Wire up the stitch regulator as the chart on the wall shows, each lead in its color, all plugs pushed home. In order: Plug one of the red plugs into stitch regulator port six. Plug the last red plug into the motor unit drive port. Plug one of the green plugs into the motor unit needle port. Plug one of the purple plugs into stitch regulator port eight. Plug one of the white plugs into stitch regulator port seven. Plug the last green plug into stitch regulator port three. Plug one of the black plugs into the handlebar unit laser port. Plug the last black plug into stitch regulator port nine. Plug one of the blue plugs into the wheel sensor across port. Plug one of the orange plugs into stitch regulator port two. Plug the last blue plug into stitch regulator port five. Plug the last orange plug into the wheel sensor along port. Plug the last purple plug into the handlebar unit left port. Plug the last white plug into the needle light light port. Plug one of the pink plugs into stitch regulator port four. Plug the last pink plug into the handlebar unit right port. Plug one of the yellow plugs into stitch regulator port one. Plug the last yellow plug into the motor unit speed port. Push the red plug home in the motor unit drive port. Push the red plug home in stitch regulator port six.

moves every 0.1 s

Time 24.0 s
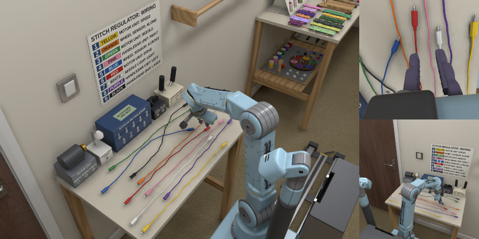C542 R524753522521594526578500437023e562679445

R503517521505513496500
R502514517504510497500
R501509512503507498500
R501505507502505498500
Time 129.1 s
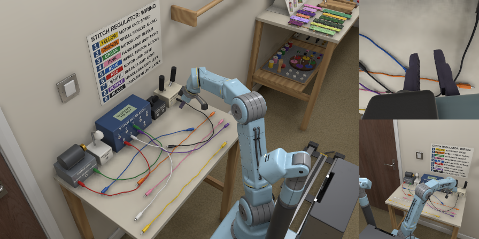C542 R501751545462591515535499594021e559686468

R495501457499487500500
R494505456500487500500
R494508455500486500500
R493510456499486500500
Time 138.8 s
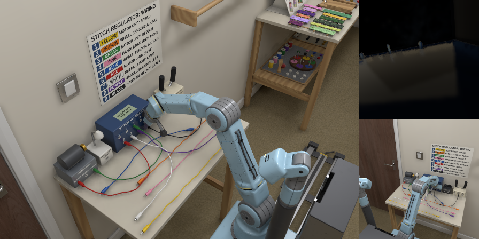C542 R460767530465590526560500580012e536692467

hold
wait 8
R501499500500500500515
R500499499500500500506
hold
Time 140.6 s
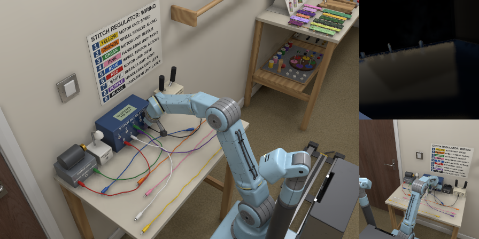C542 R460766530464590527560500580018e537692466

R507486495
R510481493500501500500
R517479491500504499500
R523480490499507499500
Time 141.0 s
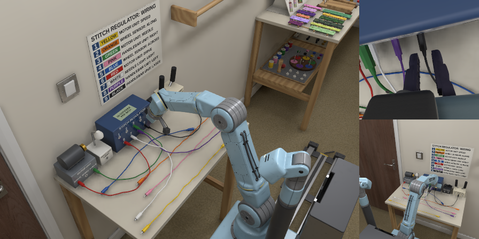C542 R465758527466590528562500578018e541688461

R525484494499512500500
R524487498499516500500
R520491501499517499500
R519493502499518499500
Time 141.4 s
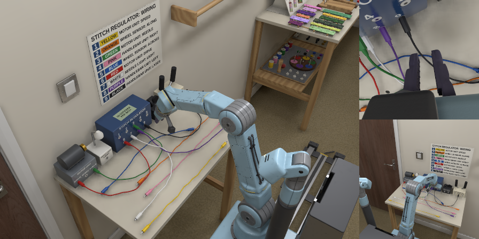C542 R476752525472590533578501563018e547684454

R517495503499518499500
R516495503500517499500
R515496504500517499500
R515497503499518499500
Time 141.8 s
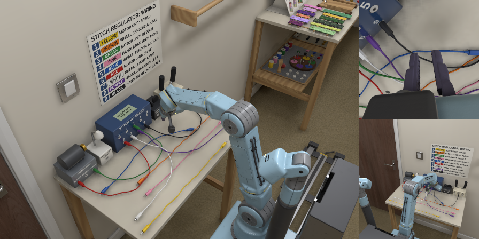C542 R483750526483591538592501540018e548683451

R515497504499518499500
R515497504500517499500
R513498504500517500500
R512499503500518500500
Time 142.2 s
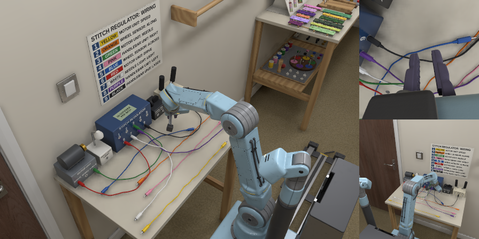C542 R489749528494591541599500514018e547683450

R511500503499518500500
R509501503499517500500
R509502503500517499500
R509502502500518499500
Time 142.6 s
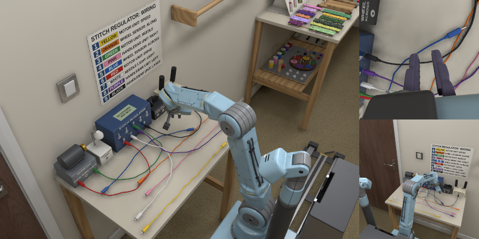C542 R494749529505591540599500487018e545684450

R509502502500518500500
R509502503500517500500
R508503502500517500500
R508503502500517500500
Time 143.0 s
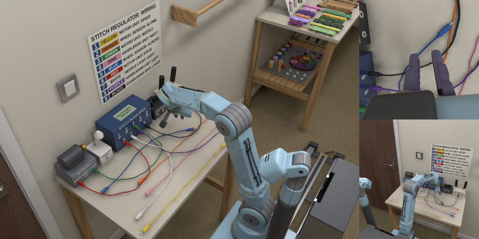C542 R498750530516591537592500461018e542685451

R508503502500517500500
R508504502500518500500
R507506502500518500500
R507506502500517500500
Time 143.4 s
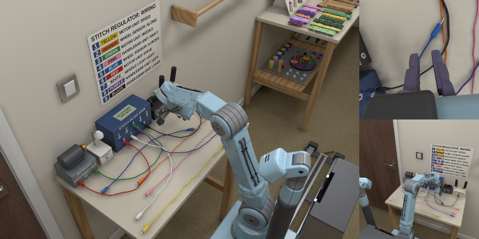C542 R501752531525591532578500438018e539686453

R507505502500517500500
R506506501500517500500
R505507500499518499500
R505508500499518500500
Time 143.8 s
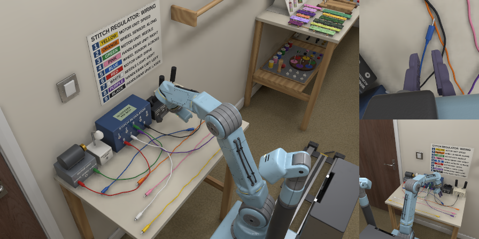C542 R504755531533591524559500419018e534689455

R505509501500517500500
R505509501500517500500e494505509
R503509501500516500500
R503508501500514500500
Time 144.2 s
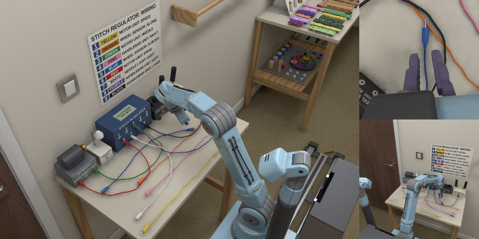C542 R506759531538591515536500407018e531691459

R502507501500512500500
R501506501500510500500
R501504500500507500500
R500503500500504500500
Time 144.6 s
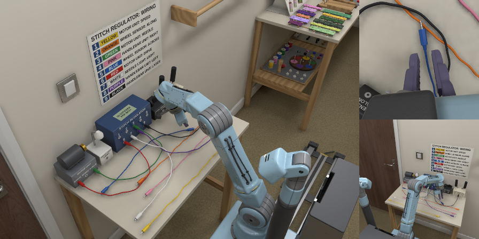C542 R506761532540591509522500402018e529693461

hold
hold
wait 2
R501502501
R501504501
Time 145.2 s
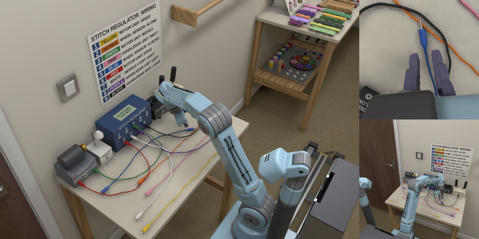C542 R507762532540591508520500402018e529693461

R502505500
R502505500
R502505500
R502505500
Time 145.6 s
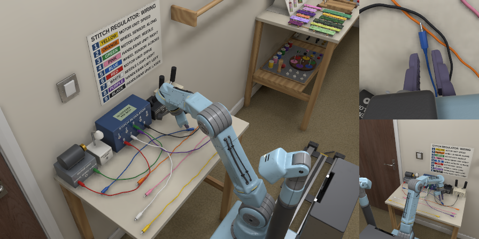C542 R507764532540591508520500402018e528693461

R502505500
R502505501
R502506501
R503506500
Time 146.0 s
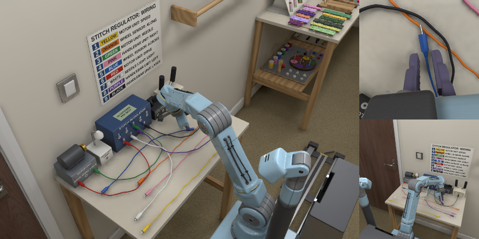C542 R508766532540591508521500402018e528693462

R503505500
R502504500
R502505501
R503505500
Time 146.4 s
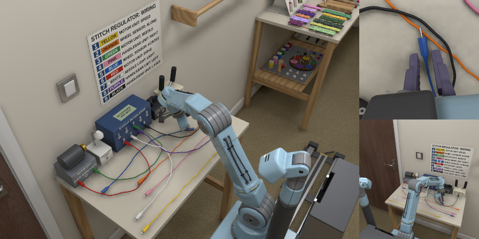C542 R509769532540591508521500402018e528694462

R503505500
R502505501
R502505501
R502504500
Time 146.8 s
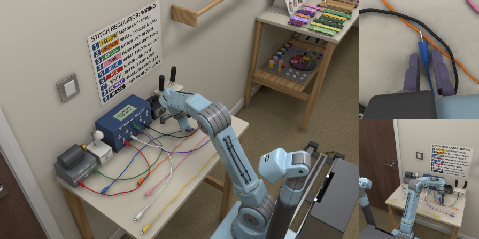C542 R510771532540591508521500402018e528694463

R502503500
hold
R501501500
hold
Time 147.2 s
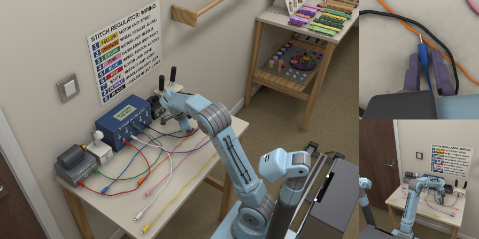C542 R511772532540591508521500402018e528694463

hold
R500500500500500500482
hold
hold
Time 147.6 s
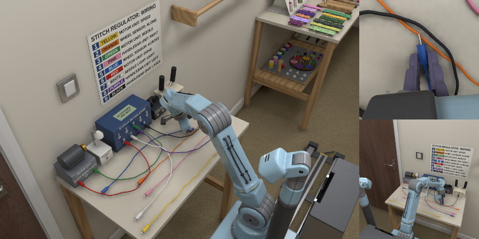C542 R511772532540591508521500402012e528694463

hold
hold
hold
R500496500
R501492500500499500500
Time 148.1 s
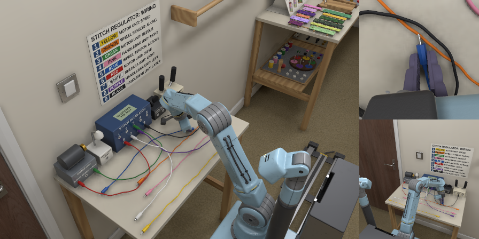C542 R511771532540591508520500402012e528694463

R504487500500498500500
R507482501500497500500
R512477502500495500500
R517474504500492500500
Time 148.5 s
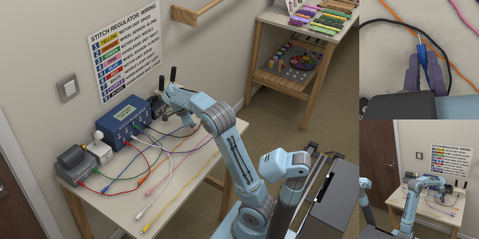C542 R514764533539591510526500403012e533691460

R524474507500489500500
R529475510500488499500
R532478512500487500500
R534480515500485500500
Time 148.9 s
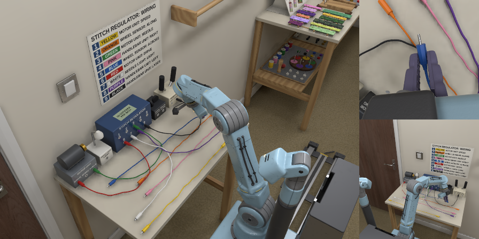C542 R526753536537591517543500410012e543686457

R531483515500484500500
R526485514501483500500
R518489510501483500500
R510494506500483499500
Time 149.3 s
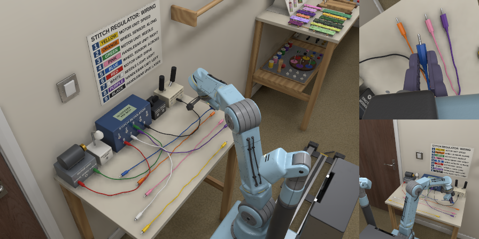C542 R538747542531591526564500423012e551683454

R502498502500483499500
R498500500500483500500
R496501498500483501500
R494502497500483500500
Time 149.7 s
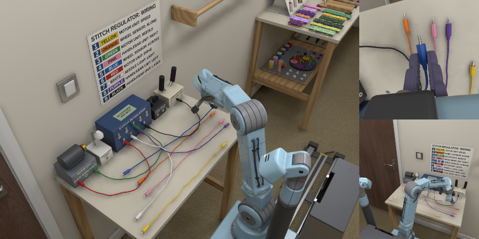C542 R537746542523591533582500443012e555682451

R493502497500483500500
R492503497500483500500
R491504496500483500500
R491504496500483500500
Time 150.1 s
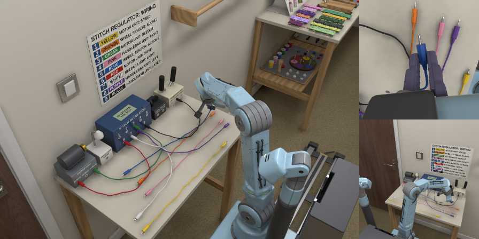C542 R534748541514591538594500466012e558681449

R490505496500483501500
R490504495500483501500
R489504495500483500500
R488505495500483500500
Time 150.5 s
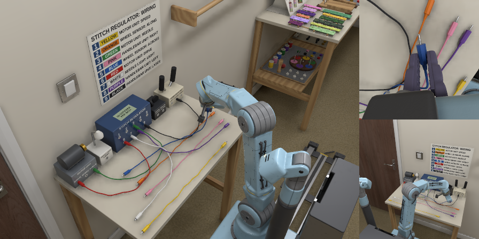C542 R530750539504591541600500491012e560680447

R487506495500483500500
R487505495500483500500
R486505494500483500500
R486506494500483500500
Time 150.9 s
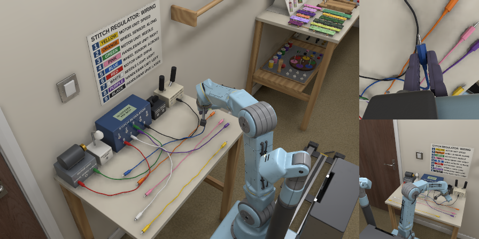C542 R524752537493591540599500517012e561680446

R486506495500483500500
R484507496500483500500
R482507497500483500500
R479508497500483501500
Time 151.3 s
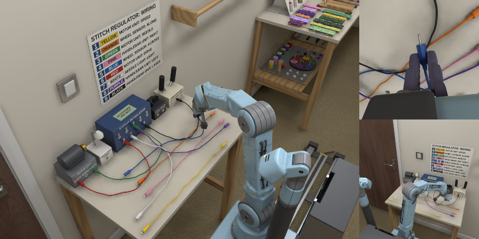C542 R516755535483591537591500542012e560680448

R476509498500483501500
R473510498500483500500
R470511500500483500500
R468511502500483500500
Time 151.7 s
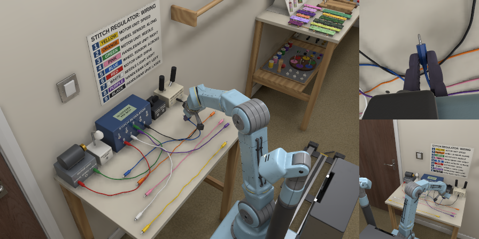C542 R505759535474591531577500564012e556682453

R466513506500485500500
R465514510500487501500
R468513513500491501500
R474510514500495500500
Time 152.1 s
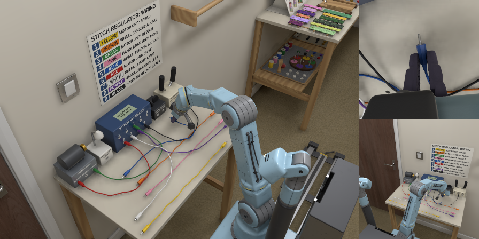C542 R490765539468591525563500578012e548687463

R478508513500497500500
R482507512
R488504509
R492503505
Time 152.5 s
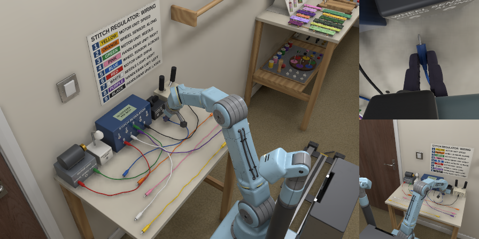C542 R482768544468592524561500579012e542691470

hold
R499500501
hold
hold
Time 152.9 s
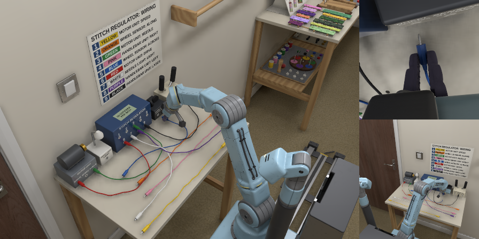C542 R481768545468591524561500579012e541691470

hold
R499500501
R497500502
R495499503
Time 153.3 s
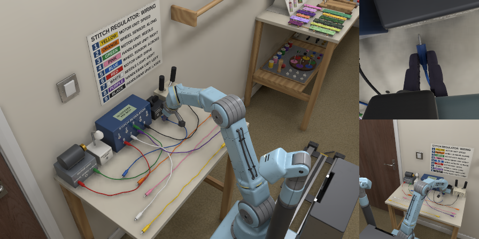C542 R481768546468591524561500579012e541692471

R495499503
R496499503
R497500503
R497500503
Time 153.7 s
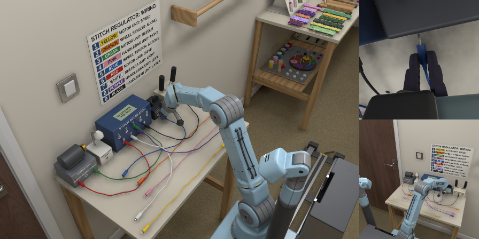C542 R479768547468591524561500579012e540693472

R496500502
R497499502
R497500502
R497500502
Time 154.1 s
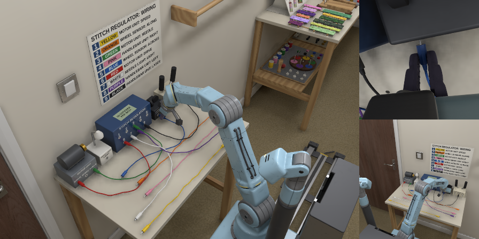C542 R478768548468592524561500579012e539693473

R497500502
R497500503
R496500503
R496500503
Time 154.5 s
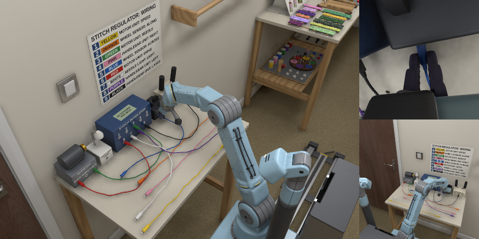C542 R477768548468592524561501579012e538694473

R496500503
R495500504
R495500504
R496500504
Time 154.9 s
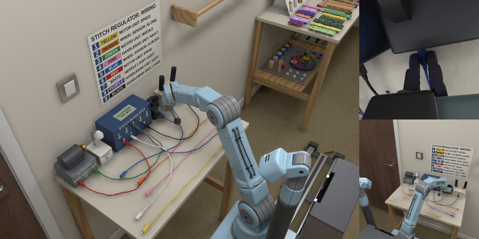C542 R476768549468592524561501579012e537695474

hold
R497500502
hold
hold
R499500501
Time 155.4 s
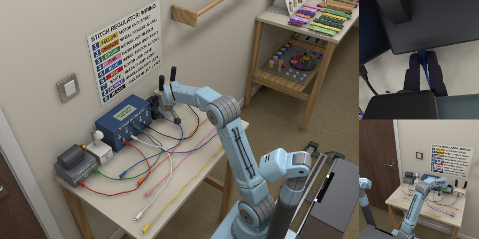C542 R476768549468592524561501579012e537695474

R500501500
R501501500
R502500499
hold
R502500499500500500500
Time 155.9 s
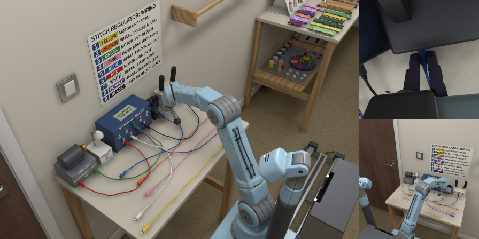C542 R476768549467591525561500579012e538694474

hold
hold
R501500499500500499514
R501500499500500499509
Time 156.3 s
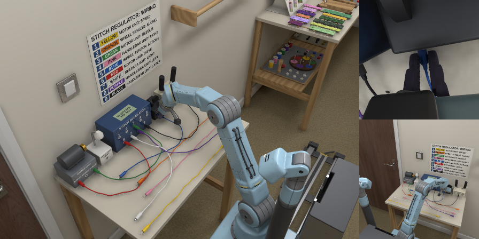C542 R476768549467591525560500580017e538694474

R500500499
hold
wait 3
R502497499
R504492497
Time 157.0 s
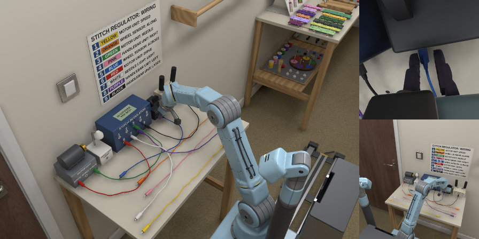C542 R476768549468591525561500580021e538694473

R507485495
R508481493
R509476487500498500500
R508473479499495500500
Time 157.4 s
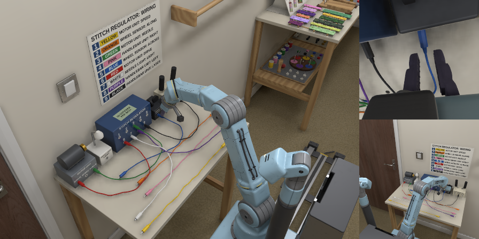C542 R480759545467591525560500580021e542690468

R502473470499491500500
R495475462500487499500
R489480457500485499500
R487483457499484499500
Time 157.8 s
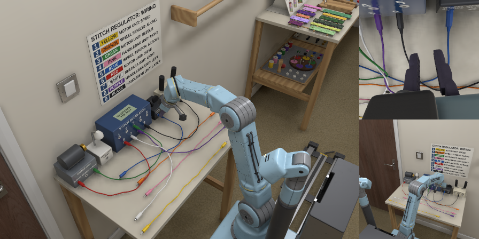C542 R478749529464592518545500590021e548685459

R486487458499483499500
R485489457499482499500
R486492458499483498500
R488495459500483498500
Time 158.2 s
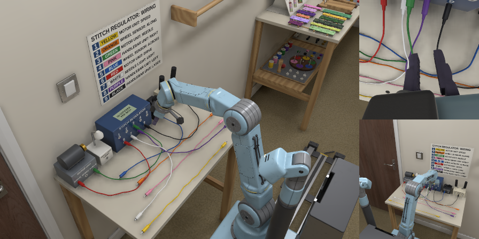C542 R471744510463593508520500598021e550683453

R490499461500482499500
R490502463500482498500
R490504464499482498500
R490505464500483498500
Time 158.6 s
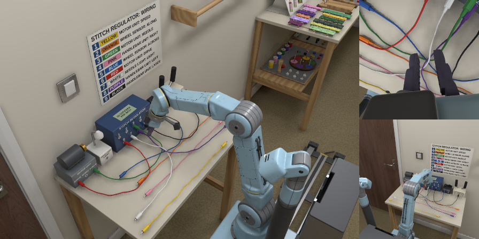C542 R466744494465594497493500600021e550682449

R490506466500483497500
R489507466500482497500
R490509468501483498500
R491510467501483498500
